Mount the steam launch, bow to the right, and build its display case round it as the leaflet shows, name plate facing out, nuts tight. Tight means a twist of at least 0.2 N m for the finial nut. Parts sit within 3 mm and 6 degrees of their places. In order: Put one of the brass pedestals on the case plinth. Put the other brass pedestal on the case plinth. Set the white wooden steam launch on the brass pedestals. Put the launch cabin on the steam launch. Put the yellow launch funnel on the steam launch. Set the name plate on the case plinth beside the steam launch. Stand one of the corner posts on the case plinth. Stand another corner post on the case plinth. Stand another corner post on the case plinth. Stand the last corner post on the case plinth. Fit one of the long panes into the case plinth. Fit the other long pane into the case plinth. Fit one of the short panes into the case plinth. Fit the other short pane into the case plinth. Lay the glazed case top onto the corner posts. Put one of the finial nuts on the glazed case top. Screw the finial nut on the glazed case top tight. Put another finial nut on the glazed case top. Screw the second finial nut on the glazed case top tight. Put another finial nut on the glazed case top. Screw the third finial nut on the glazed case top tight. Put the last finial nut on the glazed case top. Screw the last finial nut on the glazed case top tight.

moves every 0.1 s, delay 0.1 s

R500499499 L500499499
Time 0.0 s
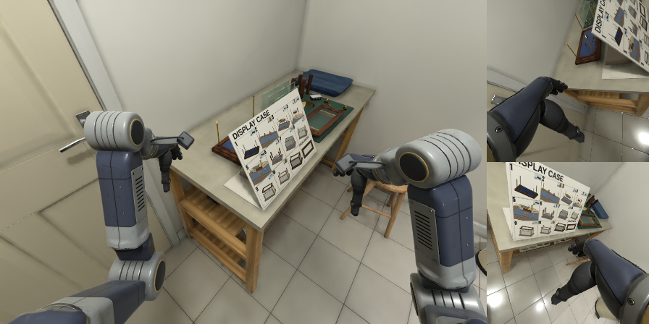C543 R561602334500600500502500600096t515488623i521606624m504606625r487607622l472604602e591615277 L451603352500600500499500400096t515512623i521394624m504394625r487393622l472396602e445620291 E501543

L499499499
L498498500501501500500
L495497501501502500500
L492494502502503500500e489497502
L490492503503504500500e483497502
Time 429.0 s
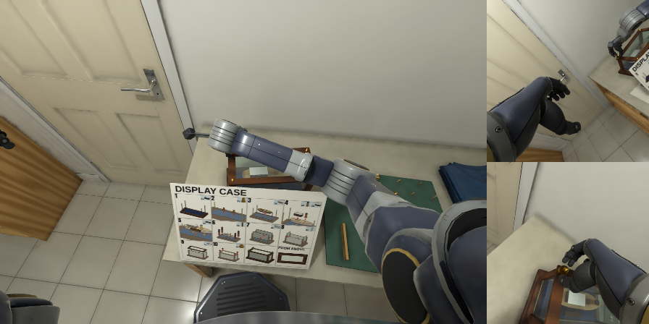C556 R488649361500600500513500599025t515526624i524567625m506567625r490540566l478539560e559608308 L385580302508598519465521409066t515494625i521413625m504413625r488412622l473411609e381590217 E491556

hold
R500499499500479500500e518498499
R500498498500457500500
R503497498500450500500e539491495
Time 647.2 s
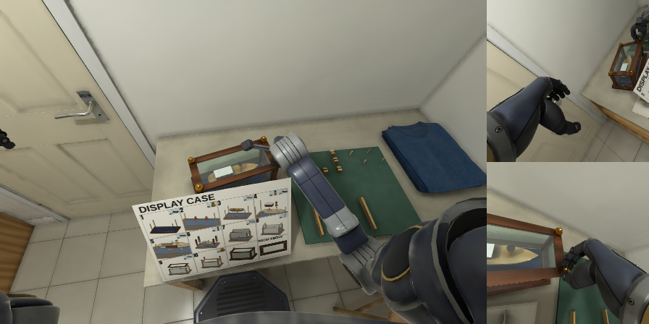C556 R527650351500600500528500596006t513536623i524557624m506557623r490542557l478542552e568629269 L385580303508598520465521409066t515494625i521413625m504413625r488412622l473411609e381590219 E491556

R501495501t500499500i500501500m500501500
R501495500t501498500i500503500m500502500
Rt501497500i500505500m500503500
Rt501496500i500506500m500505500l500499501
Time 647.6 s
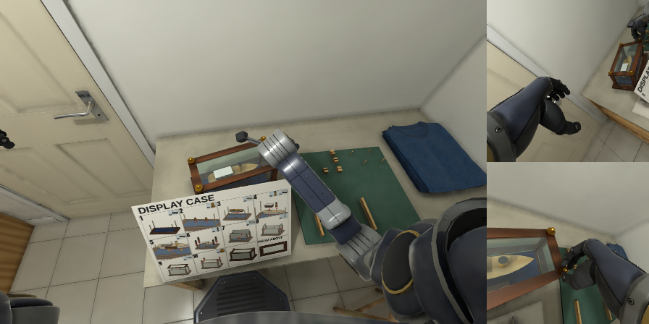C556 R526649350501600499541500591010t513534624i524559624m506559623r490542558l478541553e567628274 L385580302508598519465521409066t515494625i521413625m504413625r488412622l473411609e381590218 E491556

Rt501495500i500506500m500505501r500500502
R502499500501500501500i500504501m500504502l500500502
R502500500501484501500t501497501i500503501m500503502r500497504l500500502
R501500498500462500500r500497504e508505472
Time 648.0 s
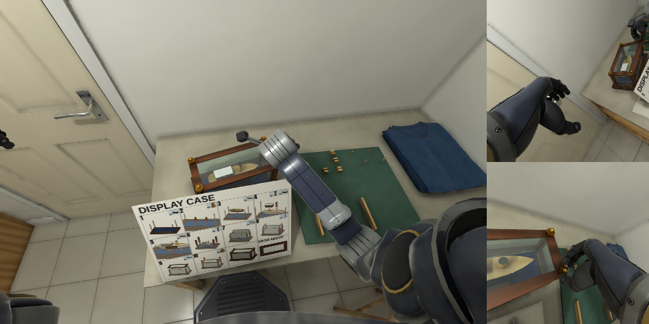C556 R527649351500600500538500593022t514529624i524565625m506565625r490541560l478541555e567628274 L385580302508598519465521409066t515494625i521413625m504413625r488412622l473411609e381590218 E491556

R502499497500450500500l501498503
R502498498501447501500r500500502l501498503e520496487
R501499499501447501500l501499503
R502500499500447500500r500501501
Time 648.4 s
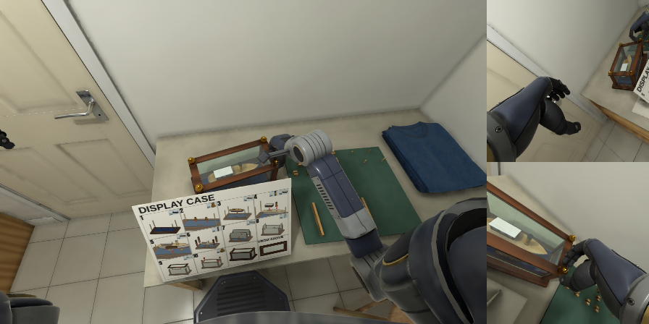C556 R527649350500600500465500594024t514527625i524566625m506566625r490539564l479539558e572629265 L385580302508598520465521409066t515494625i521413625m504413625r488412622l473411609e381590218 E491556

R503500499500447500500r500501501
R503499499500447501500r500501501
R502499499500447501500r500501501
R502498499500447501500
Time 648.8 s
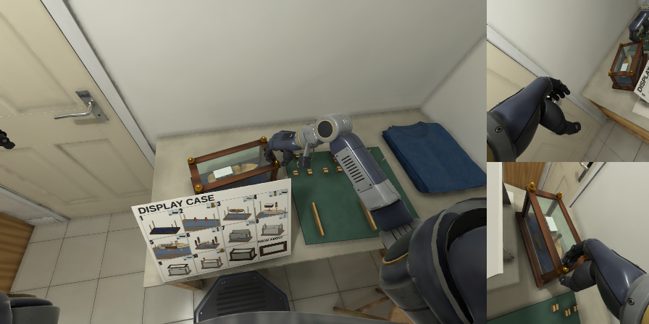C556 R527649350501600500412501548024t514527625i524566625m506566625r490540565l479539559e587619276 L385580302508598519465521409066t515494625i521413625m504413625r488412622l473411609e381590218 E491556

R501498500499446501500
R501499500499446501500t501503500i500499500m500498500
R501500501500447501500t501506500i500496500m500495500e484468548
R501501501501448500500m500495500
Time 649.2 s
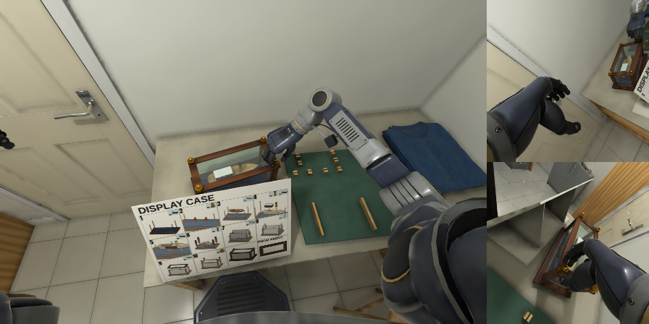C556 R528649350500600500409500458022t515529625i524566625m506565625r490540566l479539559e588606296 L385580302508598519465521409066t515494625i521413625m504413625r488412622l473411609e381590218 E491556

R501504500500465500500t500504500i500496500m500495500
R500507498500489500500t500501499i499500500m500499499
R502508498501516499500t500506498i499498499m500498499r500500499
R503507499500539499500t501512496i499495498m500496499r500500497l500500498e520521469
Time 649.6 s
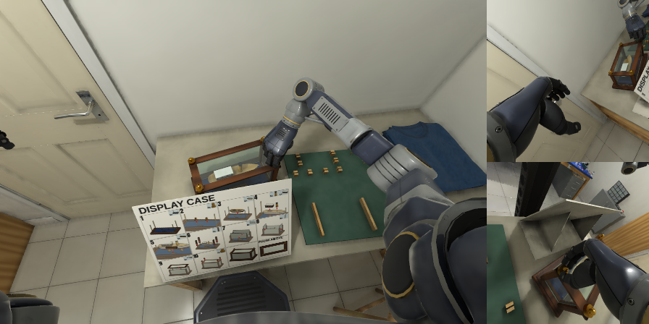C556 R528650350499600500431500428013t515533624i523562625m506559623r490540566l479539559e582598308 L385580302508598520465521409066t515494625i521413625m504413625r488412622l473411609e381590218 E491556

R503506499500551500500t502518494i499492498m500494499l501500497e522527458
R502506498500554500500t502516495r500500497e516531451
R501506498499554500500i500496499r500500497l501501497e508532450
R501507498499554500500m499494499
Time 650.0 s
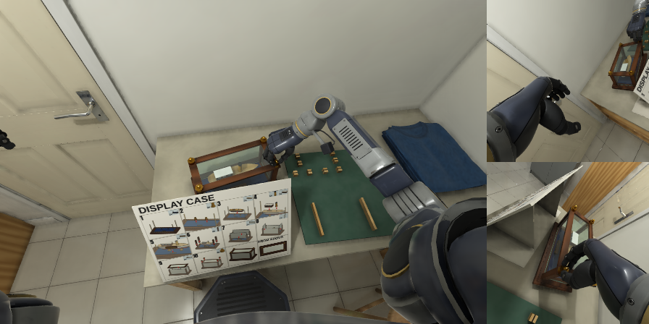C556 R527650350500600501401500484007t515536623i523559624m506558623r491540563l479539557e590608292 L385580302508598520465521409066t515494625i521413625m504413625r488412622l473411609e381590218 E491556

R500507498499554499500m499495499r499500497l500500498
R500507499499554500500l500500498
R499506499500554500500r500501497l500500498
R499506500500553500500
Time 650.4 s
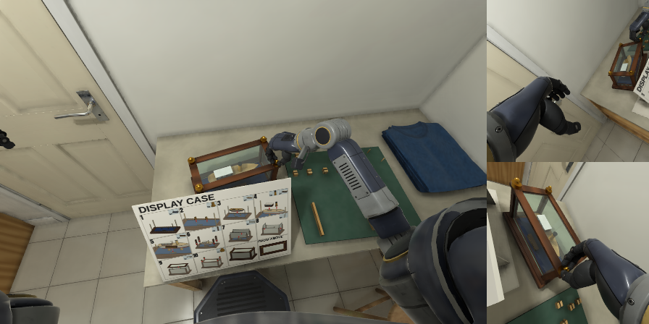C556 R527650351500600500420500561007t515537623i524559624m506558623r490540559l479540554e586621273 L385580303508598520465521409066t515494625i521413625m504413625r488412622l473411609e381590219 E491556

R499506501499553501500r500501498l500501499
R499506501499554501500
R500506501500554500500e478504510
R500506502500553500500t503512496m500496499r500501499l500501499e489497527
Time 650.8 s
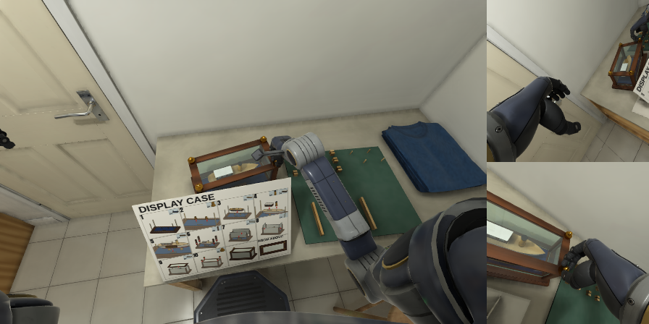C556 R527650351500600500488500599006t514537623i524558624m505558623r490541557l479541552e570629265 L385580303508598520465521409066t515494625i521413625m504413625r488412622l473411609e381590219 E491556

R501502502500538501500t502505499i499499500m500498500
R501497501t502500500i500501500m500499500r500499500l500499500
R501495500t502498500i500503500m500501500r500499501l500499501
Rt502498500i501504501m500503500
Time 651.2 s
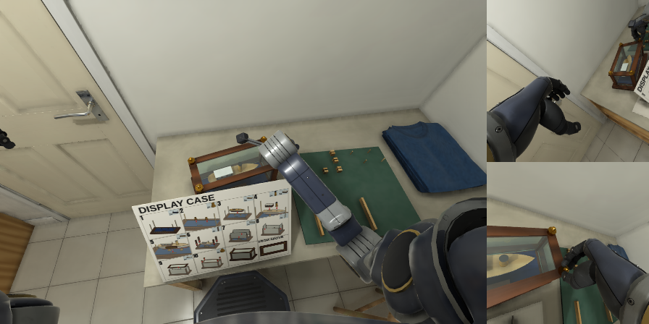C556 R527650350500600499540501592008t513535624i523558624m506559624r490541557l478541551e567628274 L385580303508598519465521409066t515494625i521413625m504413625r488412622l473411609e381590218 E491556

Rt501497500i500505501m500504500
R501498499i500503500
Rt500496500i500502500m500503500r500500502l501500502
Rt501496500i500503500m500503501r500500504
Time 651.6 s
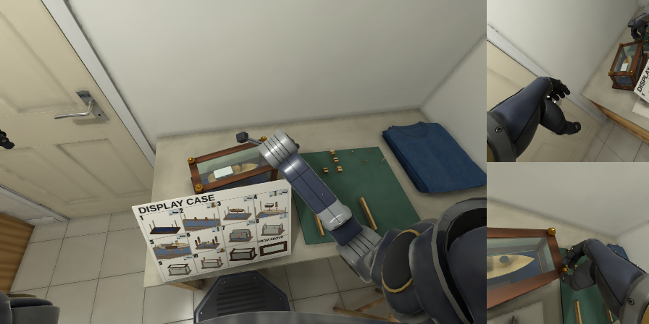C556 R526649351500600500540500592016t514532624i524563624m506562623r490541557l478540552e567628274 L385580302508598520465521409066t515494625i521413625m504413625r488412622l473411609e381590218 E491556

R502500500501494500500t501496501i500503501m501503502r500499503l501499505
R502499499500475500500r500499505l500499503
R502499498500459500500m500502501r500500504l500500503e510503475
R502499498501453501500m500501500r499501503l500500502
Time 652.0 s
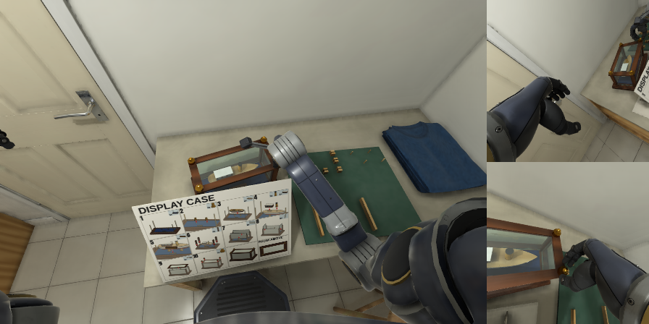C556 R527649350500600499524500597023t515527624i524566625m506566625r491540562l479539556e568629270 L385580302508598519465521409066t515494625i521413625m504413625r488412622l473411609e381590218 E491556

R502499498500452501500r500500502
R501499498500452500500r500500502l500500501e531487507
R502500499500451500500l500500501
R503500499500451501500
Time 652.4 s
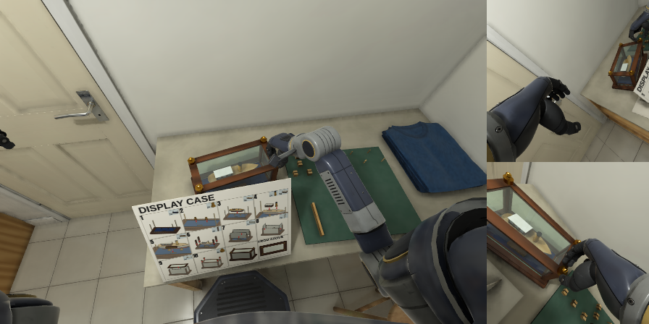C556 R527649350501600500445501583024t515527625i524566625m506567625r490540566l478539559e577627267 L385580303508598520465521409066t515494625i521413625m504413625r488412622l473411609e381590218 E491556

R503499499500452501500
R502500499500452501500
R501500500500458501500t500506500i500495500m500495500
R501500500500477501500
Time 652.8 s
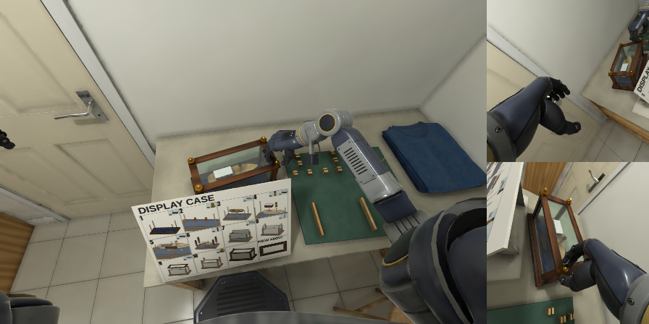C556 R527649350501600500406501533024t515527625i524566625m506567625r490540566l478539559e590616279 L385580302508598519465521409066t515494625i521413625m504413625r488412622l473411609e381590218 E491556

R500501499500493501500t500506500i500495500m500495500
Rt500502500i500499500m500499500
R501500498t501511496i499494498m500495498r500500498l501500499
Rt500502500i500499500m500499500r499500500l501500500
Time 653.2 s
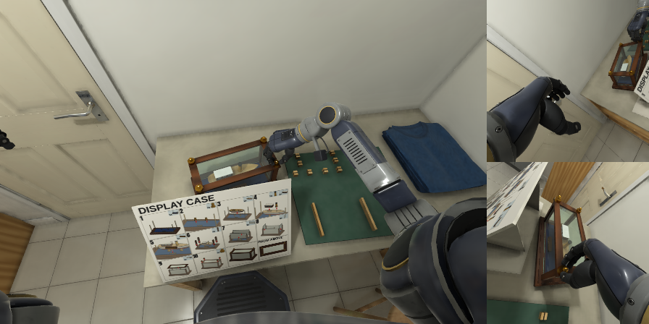C556 R527649350499600501401499512013t515533625i524561625m506561625r490540566l478539559e590613284 L385580302508598519465521409066t515494625i521413625m504413625r488412622l473411609e381590218 E491556

R501501499t501508498i499496499m500496499r500500499l500500499
R500505499t502519493i499492497m499491496r500500497l500500498
R500509499500501500500t504530486i498486495m499486493
R500512499500503499500t503528486i498489495m499488494r500500497l501500498
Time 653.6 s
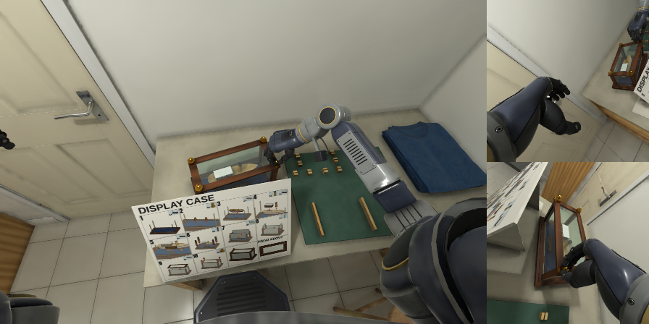C556 R527650350499600501401499513004t516538624i523556624m506558624r490540564l479540557e590613284 L385580302508598520465521409066t515494625i521413625m504413625r488412622l473411609e381590218 E491556

R500515499499506499500t503529485i498489495m499488494r500500497l501501498
R500518500499509499500t503529486l501501498
R501519500499513499500t504530485i498490496r500500497l500500498
R500519500498521499500l500500498e494515479
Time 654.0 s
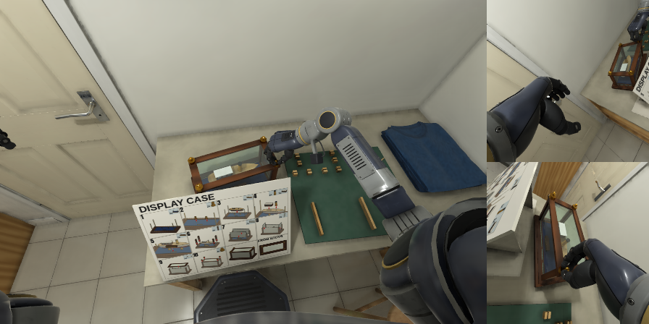C556 R527651351499600501402498522002t515538623i523554622m505556623r490540561l479540555e589615283 L385580303508598520465521409066t515494625i521413625m504413625r488412622l473411609e381591219 E491556

R500519501498528499500r500501497l500500498e490517474
R500519501498531499500
R500519502498531499500l500501498
R500519502498531499500
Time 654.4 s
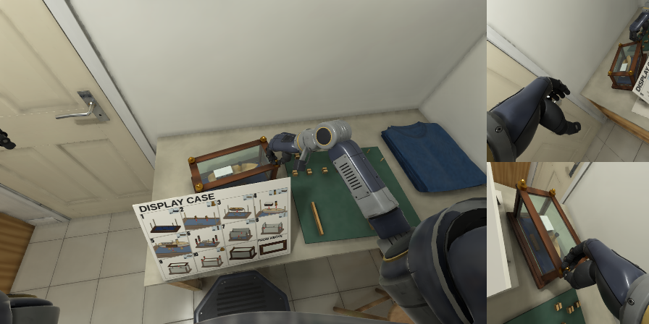C556 R527651351499600502421498562001t510539622i523551621m504558622r490541557l479540552e586621274 L385580303508598520465521409066t515494625i521413625m504413625r488412622l473411609e381591220 E491556

R500518502497532500500t509529486r499501499
R501518503497532500500
R501518503497532500500
R501518503497532500500i499497499r500502499
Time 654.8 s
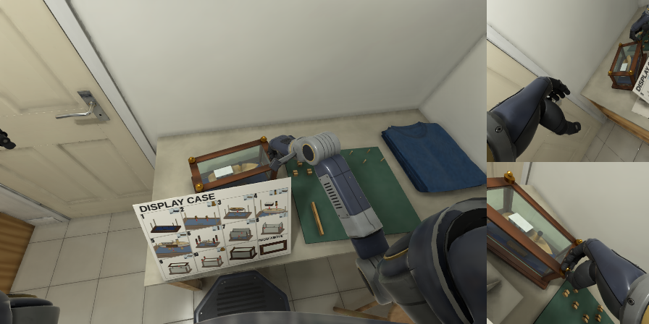C556 R527651351499600503458497591000t505540621i522547620m504558621r490542557l478541551e575628265 L385580303508598520465521409066t515494625i521413625m504413625r488412622l473411609e381591220 E491556

R501517502497531500500e481506496
R502517502497531500500e488503502
R502516502497528501500e492502506
R502516501497517501500e495501503
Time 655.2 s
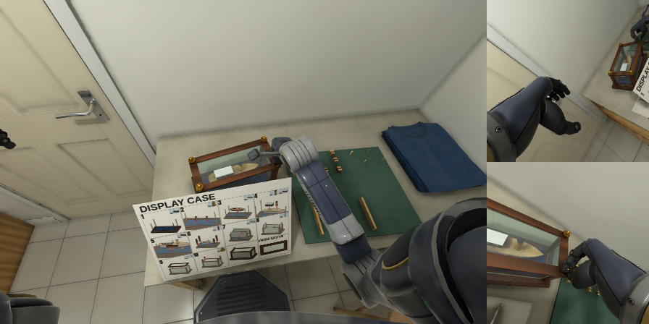C556 R527651352500600503503497600000t501543619i521543618m505557620r490543556l478541551e568630264 L385580303508598520465521409066t515494625i521413625m504413625r488412622l473411609e381590219 E491556

hold
hold
R502509500t516524490
R502503500497499501500t515519493i501505503m501491500r500499501l500500501
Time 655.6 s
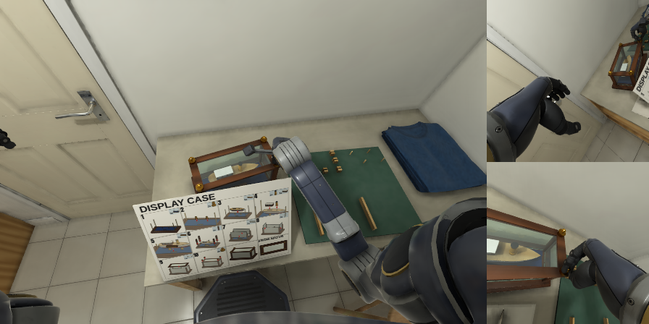C556 R527651352500600502512498599000t501544619i521542618m504556620r490543556l478541551e567630266 L385580303508598520465521409066t515494625i521413625m504413625r488412622l473411609e381590219 E491556

R502497500498495501500t513502501i502514506m501500503r500499502
R502493500499492501500t507486504i502517506m501508504r500496506l501498504
R502494500t507482504i503523506m501510503r500498505l501498507
R503497501501499500500t510483504i502522505m501508502r500499504
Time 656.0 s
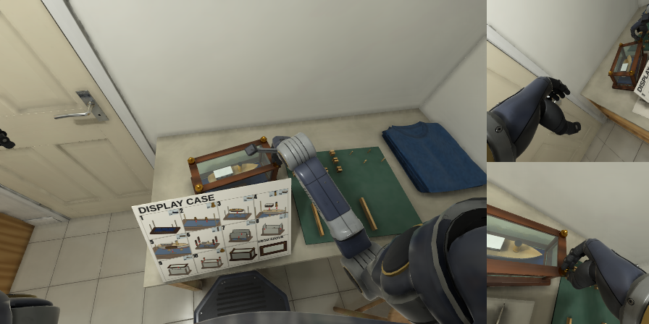C556 R526649350500600500504500600006t506537622i522554623m506562624r490540560l479540554e568630266 L385580303508598519465521409066t515494625i521413625m504413625r488412622l473411609e381590218 E491556

Rt509491502m501504501r500500502
Rt506498501i500502500m500501500r500500502l500500502
Ri500498500m500499500r500500502
Rr500500502
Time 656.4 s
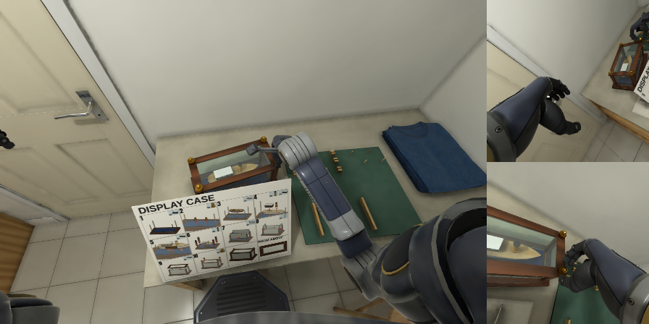C556 R527649351500600500504500600028t515525624i524569626m506568625r490540563l479539559e568630266 L385580302508598519465521409066t515494625i521413625m504413625r488412622l473411609e381590218 E491556

R501500498r500500502
Ri500499500
hold
hold
R501500499500481500500
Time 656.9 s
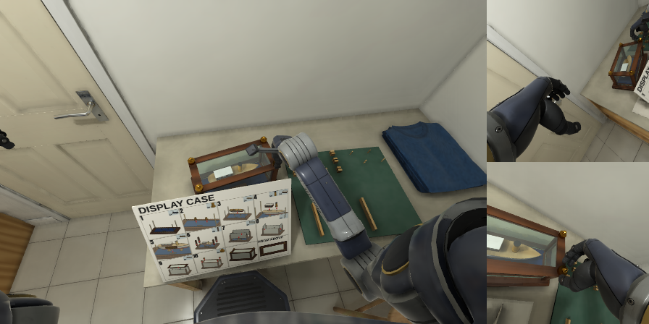C556 R527649350500600500504500600025t515526625i524567626m506567626r490540566l478539560e568630265 L385580302508598519465521409066t515494625i521413625m504413625r488412622l473411609e381590218 E491556

R501500498500463500500e517496496
R503499498500458500500
R503499499500458500500
R502500499500457501500
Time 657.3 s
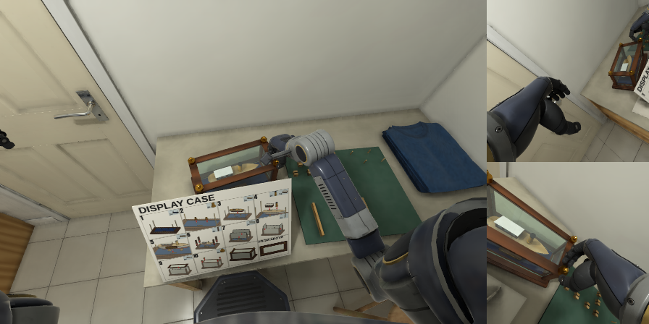C556 R527649350501600500461500592025t515526625i524567626m506567626r490540566l479539560e575628265 L385580302508598520465521409066t515494625i521413625m504413625r488412622l473411609e381590218 E491556

R502500499500457501500
R503500499500458501500
R502500499500461501500t500505500i500495500m500495500
R501500500500476501500i500494500m500494500
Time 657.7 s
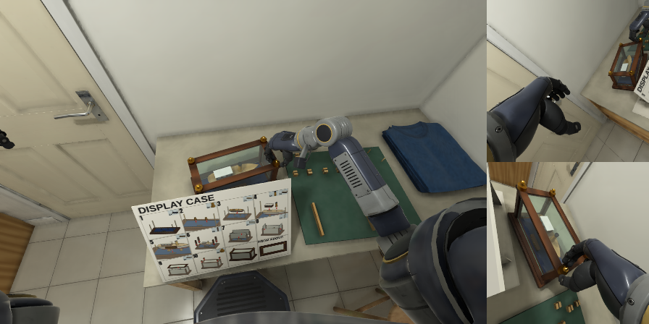C556 R527649350500600500413500550025t515526625i524567626m506567626r490540566l479539560e587619275 L385580302508598519465521409066t515494625i521413625m504413625r488412622l473411609e381590218 E491556

R501501500500492501500t500505500i500494500m500494500
Rt500505500i500496500m500496500
R501500498500500500500t500504499i500497499m500498499
Rt501514496i499492498m500492497r500500498l500500498
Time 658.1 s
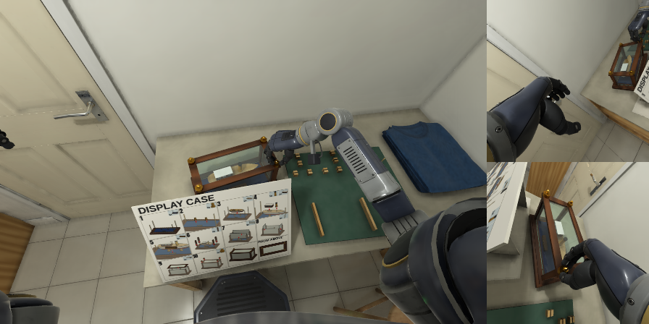C556 R527649350499600500405499530012t516533625i524560626m506560626r490540566l479539560e589616279 L385580302508598519465521409066t515494625i521413625m504413625r488412622l473411609e381590218 E491556

R501501499t501515495i499492497m499492496r500500497l501500497
R501504499t501514495i499493498m499491497r500500497
R501508499i499496498m499491496r500500497l501501497
R501512499500503500500t501517493i499495498m500490496r500500497
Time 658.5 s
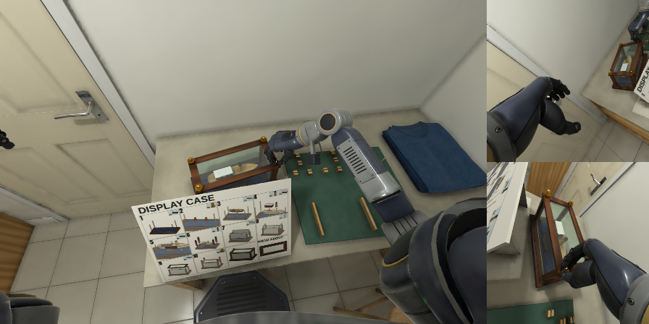C556 R527650350499600500404499530004t516537623i523554624m506558625r490540563l479539557e589616279 L385580302508598520465521409066t515494625i521413625m504413625r488412622l473411609e381590218 E491556

R501515500500506499500t502522490i498494497m500489495r500500497l500500498e498505492
R501517500499509499500t503529486i498490496m500486494r500500497l500500498
R502520500498512499500t504530485m499486494l500500498
R502520500498520499500i498491496r500501498l500501498
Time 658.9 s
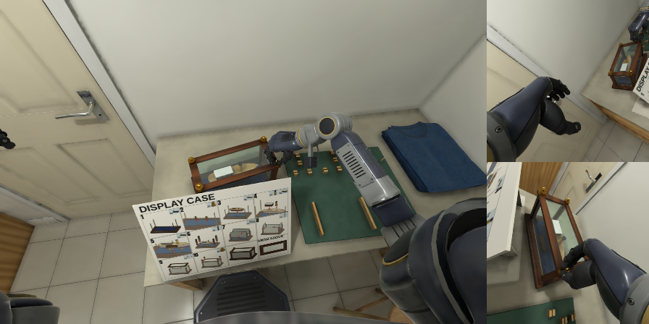C556 R527650351499600502407498538003t516536623i523551622m506557623r490540560l479540554e588618278 L385580303508598520465521409066t515494625i521413625m504413625r488412622l473411609e381590219 E491556

R502520500498528499500i498493497r500501498l500501498
R501519501497532499500
R501519502497533499500
R502519502497534500500r500501499l500501499
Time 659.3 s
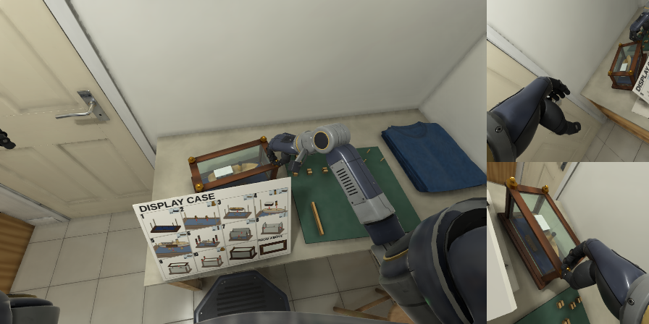C556 R527651351499600503428498569000t514538622i522547621m505558622r490541557l478541552e582624270 L385580303508598520465521409066t515494625i521413625m504413625r488412622l473411609e381591220 E491556

R502519502497534500500
R502519502497534500500e472510486
R502519502497534500500t507528487r499502499
R501519502497534500500
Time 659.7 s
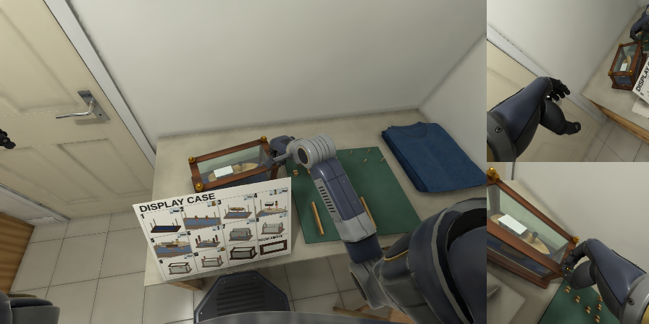C556 R527651351499600503470497595000t511539622i521544620m505559622r490542556l478542551e571630263 L385580303508598520465521409066t515494625i521413625m504413625r488412622l473411609e381590220 E491556

R501518503497531501500
R501518503497520501500
hold
R502518502
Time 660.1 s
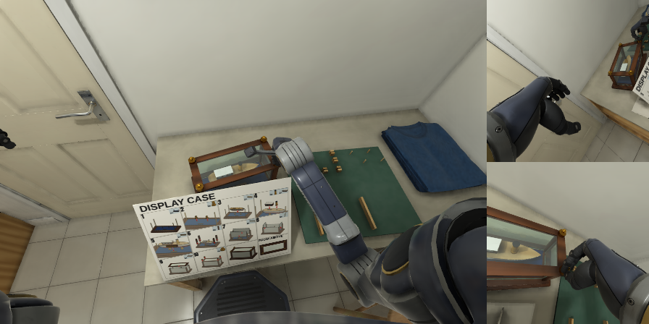C556 R527651352500600503511497599000t508539621i521542618m505558622r490543556l478542551e566631265 L385580303508598520465521409066t515494625i521413625m504413625r488412622l473411609e381590220 E491556

Rt510526488i500502501
R502517502t507520492m500489497
R502512501t503507498i500501500m500496499
R502506501497499500500t500499500m500500501
R502499502497495500500t500497500i501502500m500501500
